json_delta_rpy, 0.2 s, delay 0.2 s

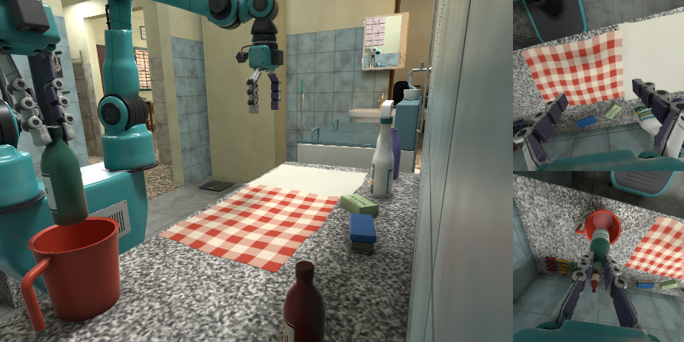R 397 -239 271, 26 0 -97, 0 100 0, 18. L 458 281 253, 0 0 -100, 0 100 0, 116. Camera 835 -479 317, -46 85 -26, 88 47 -3

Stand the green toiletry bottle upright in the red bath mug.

{"right": {"position": {"x": -0.2, "y": 0.6, "z": -37.4}, "grip": 0.00}}
